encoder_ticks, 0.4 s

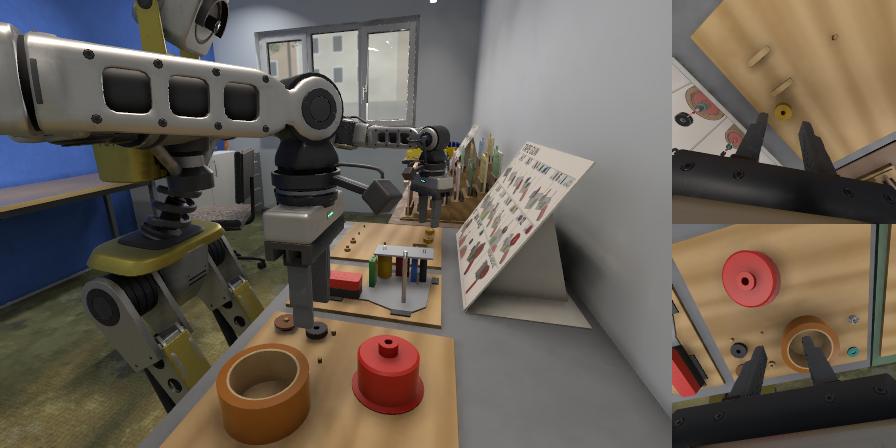R joints 95 61 -99 111 -89 85 -131, 410 -268 123, 0 0 -100, 1 -100 0, 44. L joints 70 47 -73 80 -103 90 71, 512 298 62, 0 0 -100, -65 76 0, 39. Torso joints 380. Base. Camera 542 -583 323, -29 91 -30, 95 30 -2
3131,2746,922,3316,1031,3015,561,44,2843,2587,1220,2958,871,3067,2858,39,380,0,0,2048

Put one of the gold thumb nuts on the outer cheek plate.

3131,2746,922,3316,1031,3015,561,44,2805,2573,1207,2928,850,3018,2846,39,380,0,0,2048
